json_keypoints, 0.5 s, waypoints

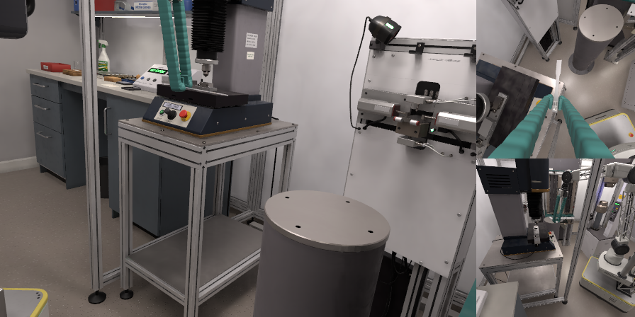R 754 320 1038, 16 9 -98, -47 -87 -15, 18. Camera 830 -883 1151, 11 95 -29, 99 -8 8
{"arm": {"points": [735.5, 309.3, 1155.7, 763.4, 336.6, 1040.6, 745.5, 303.4, 1034.7]}}

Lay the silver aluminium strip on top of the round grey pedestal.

{"arm": {"points": [850.7, 161.5, 1107.3, 871.9, 175.5, 989.2, 858.6, 149.9, 987.3]}}
